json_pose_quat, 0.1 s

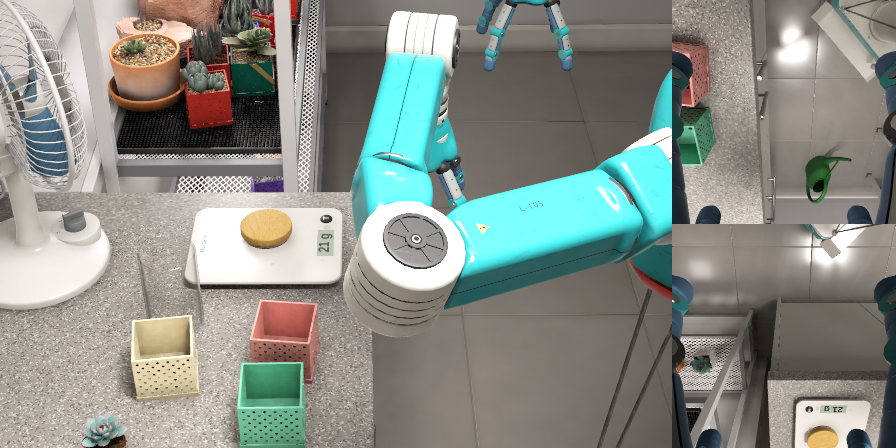R 419 19 276, 0 0 -100, 0 100 0, 126, tips 0 -73 123, 72 0 123, 0 72 123, -72 0 123. L 297 365 243, 0 0 -100, 0 -100 0, 126, tips 0 73 123, 73 0 123, 0 -73 123, -73 0 123. Camera -390 1145 1029, 57 -54 -61, -70 -72 -2
{"right": {"position": [0.419, 0.019, 0.276], "rotation": [0.000, 0.000, -1.000, 0.000], "gripper": 0.126, "thumb": [0.000, -0.073, 0.123], "index": [0.072, 0.000, 0.123], "middle": [0.000, 0.072, 0.123], "ring": [-0.072, 0.000, 0.123]}, "left": {"position": [0.297, 0.365, 0.243], "rotation": [0.000, 1.000, 0.000, 0.000], "gripper": 0.126, "thumb": [0.000, 0.073, 0.123], "index": [0.073, 0.000, 0.123], "middle": [0.000, -0.073, 0.123], "ring": [-0.073, 0.000, 0.123]}}

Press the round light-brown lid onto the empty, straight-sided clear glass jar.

{"right": {"position": [0.419, 0.018, 0.276]}, "left": {"position": [0.298, 0.364, 0.243], "thumb": [0.000, 0.072, 0.123], "index": [0.072, 0.000, 0.123], "middle": [0.000, -0.072, 0.123], "ring": [-0.072, 0.000, 0.123]}}
